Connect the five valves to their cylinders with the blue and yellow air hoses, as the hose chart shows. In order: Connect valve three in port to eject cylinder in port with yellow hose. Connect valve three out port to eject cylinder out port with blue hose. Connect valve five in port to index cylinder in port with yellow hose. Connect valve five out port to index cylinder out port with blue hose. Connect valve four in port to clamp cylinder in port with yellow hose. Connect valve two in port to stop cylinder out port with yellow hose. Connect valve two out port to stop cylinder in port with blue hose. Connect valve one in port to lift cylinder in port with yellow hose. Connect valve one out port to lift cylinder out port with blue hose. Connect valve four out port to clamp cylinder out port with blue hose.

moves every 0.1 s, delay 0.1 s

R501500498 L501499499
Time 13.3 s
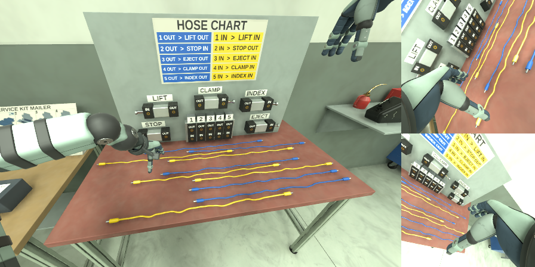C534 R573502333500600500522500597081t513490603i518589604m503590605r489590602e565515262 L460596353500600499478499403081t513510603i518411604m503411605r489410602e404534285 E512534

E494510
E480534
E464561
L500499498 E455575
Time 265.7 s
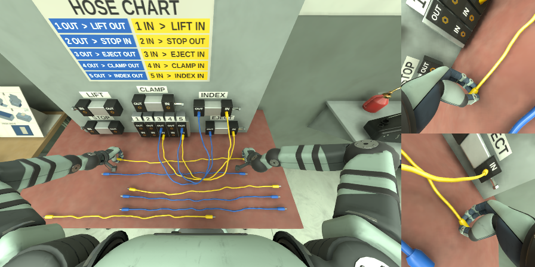C554 R563675339508600504502496600010t512529603i519552604m505551604r492534549e606578291 L392675339492600501484500401011t512476605i521453606m506451605r492466555e382570274 E500554

R498486499501500494500 L502487496500501506500t502483495i498505497m499507497r500500497
R498489498t500506498i500497500m500497499r500501499 L502489497501500504500t502483495i498506497
Rr500501499 L501495497500500502500t501487496i498506498m500506498r500500498
L501498499r500500498
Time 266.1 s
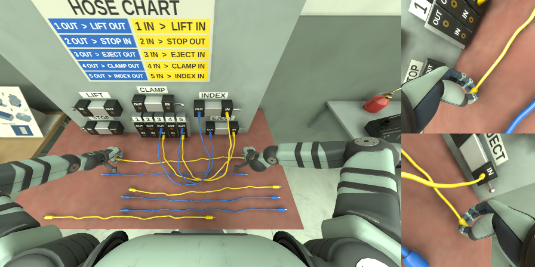C554 R562671338514599505502495600010t513530603i520553605m505551604r492535548e605577292 L393672337486599501484499401008t512474605i520453605m505452605r492466553e381569270 E500554

Rt500507498i499496499m499495499r500501499 Lr500500498
Lr500500498
hold
R501500499 Lr500500498
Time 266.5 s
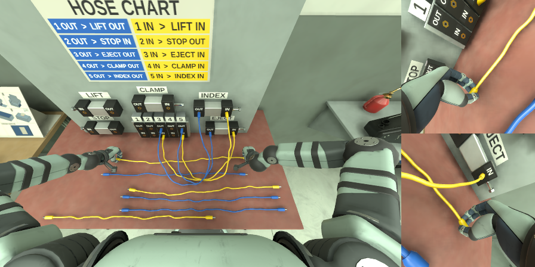C554 R562671338514599505502495600010t512529603i519552605m505550605r492536547e605576292 L393672337486599501484498401009t512474605i520453606m505452606r492466550e381568270 E500554

R502500499
hold
Lr500499498
R501500499
hold
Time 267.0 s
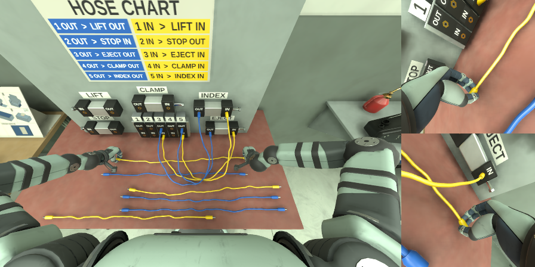C554 R563672338514599505502495600010t512529603i519552605m505550605r492536547e605576292 L393672337486599501484498401009t512474605i520453606m505452606r492465548e381568270 E500554

R499496499500500498500t500512496i500494498m500494497 L501496499501500502500t501484495i498508497m499508496r500499499
R497489498500500494500t500513496m500493497 L504489498501500505500i498509497
R494482498499500490500 L506481498501500509500t501483494m499509495
R492475498499500487500t501514495i499494498 L508474498502500513500
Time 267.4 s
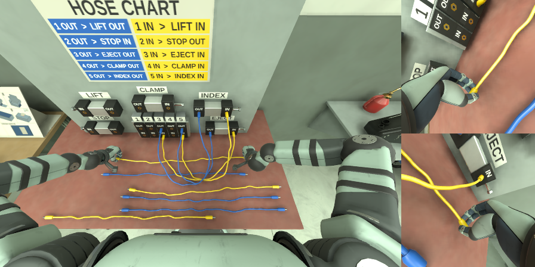C554 R562669338520598504501495600009t512529603i520552604m505550605r492536547e604576293 L394669337481598502484498401008t512474605i519453606m505453605r492464547e380567269 E500554

R491470498500500485500t501516494i499493498m500492496 L509469497503500515500
R489467497500499485500t502518493i499492498m500490496e448479532 L510466497502500515500t502482494i499509496
R490463497500500485500t502519492i499491497m500490495e432453530 L509463497502499514500t502479492i498511495m500510495
R494456499501501486500m499489495e435439518 L508457498502500513500t502476491i498511495m500511494
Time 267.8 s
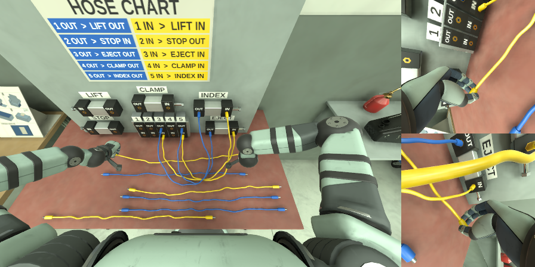C554 R557652337542591504499496600008t512530603i520551605m506550605r492536547e580564307 L397652337458591505484499401008t512474605i520454605m504453605r492464546e380560266 E500554

R496452499501501490500t502520492i498491497e451441503 L507453498501500509500
R498456498500501495500e472447492 L505455498501500505500
R501464498t501515495i499493498m500491496e485456487 L504461498t503476490i497512495
R501473498t501514495e490466487 L503471498t502480493i498509496m500509496
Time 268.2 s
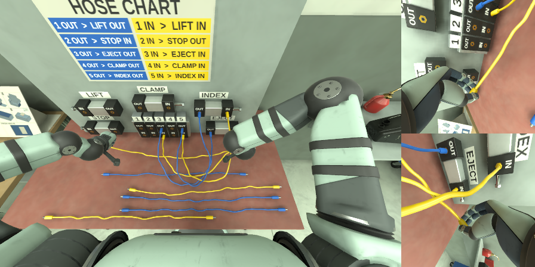C554 R556635337550586504500495600008t512530604i520551605m505550605r492536547e567545307 L399636337450586508484499401007t512473605i520454605m504453605r492464546e381555265 E500554

R500482499t501513495i499494498m500492497e492478491 L502481499t502482494i498509497m500508497
R500492500t501514495 L500492500
R501498500500500499500
hold
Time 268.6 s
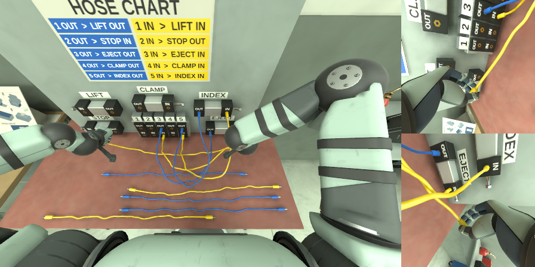C554 R556629337550586504500496600009t511530604i520551605m505550605r492536547e564535303 L399629337450586507484499401008t513473605i521453606m505453606r492464546e380552263 E500554

hold
hold
hold
R502499498 L501499498
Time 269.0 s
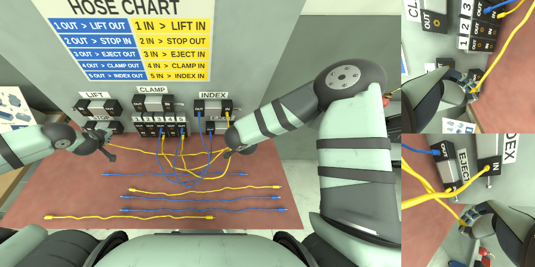C554 R556629337551586504500496600009t511530604i520551605m505550605r492536547e564535303 L399629337450586507484499401008t513473605i521453606m505453606r492464546e380552263 E500554

L502499498
hold
R501499499
hold
hold
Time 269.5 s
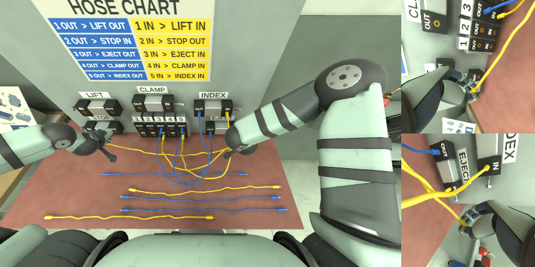C554 R556629337551586504500496600009t511530604i520551605m505550605r492536547e564535303 L400629336450586507484499401008t513473605i521453606m505453606r492464546e381552263 E500554

B499500500
B493500500
B481500500
B468500500
B456500500
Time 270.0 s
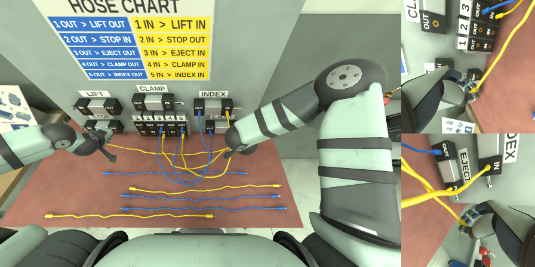C555 R556630336551586503500496600009t511530604i520551605m505550605r492536547e564535300 L400630335450586506484498401008t513473605i521453606m505453606r492464546e380552260 E500554

B447500500
B441500500
L500499499 B440500501
B441501501
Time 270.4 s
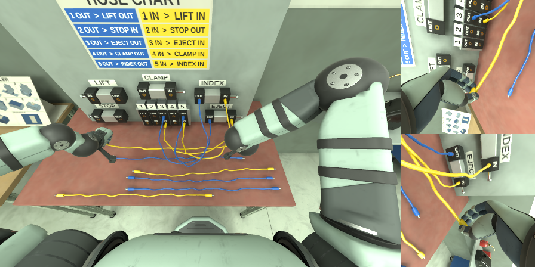C554 R556629336551586504500495600009t511530604i520551605m505550605r492536547e564535300 L400629336450586507484499401008t513473605i521453606m505453606r492464546e380552260 E500554

B446501500
B454500500
B464500500
B475500500
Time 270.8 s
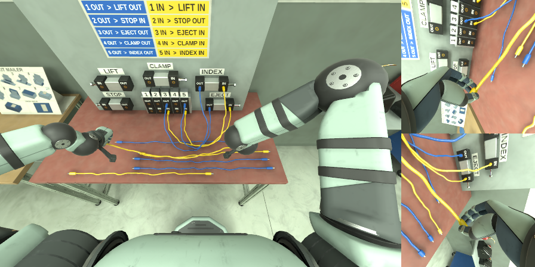C554 R556629338551586504500495600009t511530604i520551605m505550605r492536547e564535303 L400629337450586507484499401008t513473605i521453606m505453606r492464546e381552264 E500554

B488500500
hold
hold
hold
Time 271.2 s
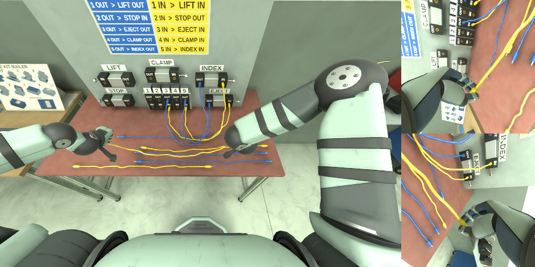C554 R556629338551586504500495600009t511530604i520551605m505550605r492536547e564535305 L400629337450586507484499401008t513473605i521453606m505453606r492464546e381552265 E500554

hold
hold
hold
hold
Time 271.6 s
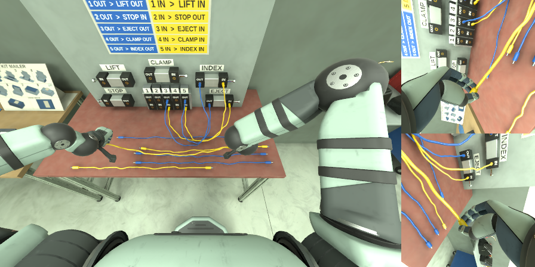C554 R556629337551586504500496600009t511530604i520551605m505550605r492536547e564535303 L400629336450586507484499401008t513473605i521453606m505453606r492464546e380552263 E500554

hold
R501500500t502514495
hold
hold
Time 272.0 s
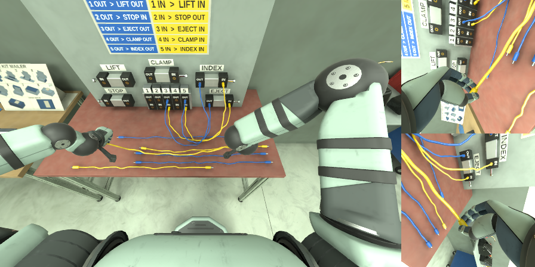C554 R556629337551586504500496600009t511530604i520551605m505550605r492536547e564535303 L400629336450586507484499401008t513473605i521453606m505453606r492464546e380552263 E500554

R491497494500496500500e490494498 L513496497500504500500
R479494491500491500500e477486494 L526494497500508500500
R469492487499488500500e468480490 L537492497500511500500
R463491484499485501500e470482488 L546490498499514499500
